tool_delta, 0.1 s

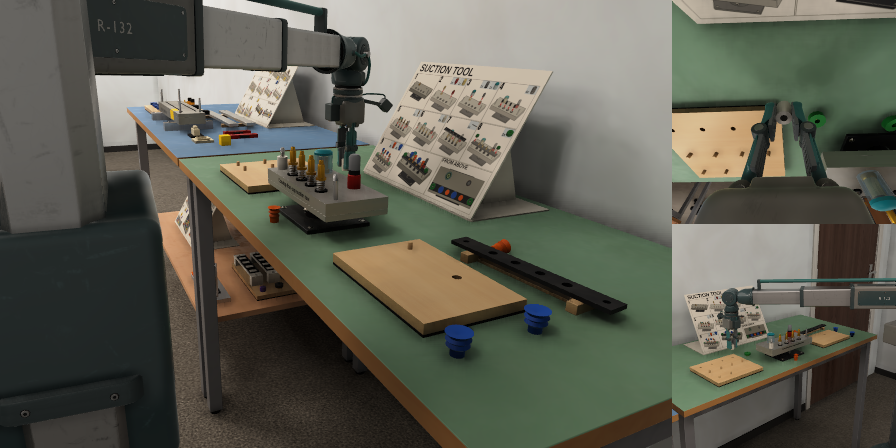R 27 253 1200, 0 100 0, 44 0 -90, 19. Base. Camera 1109, 1 32 95, 100 -2 0

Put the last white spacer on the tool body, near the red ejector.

R474545460500500500496
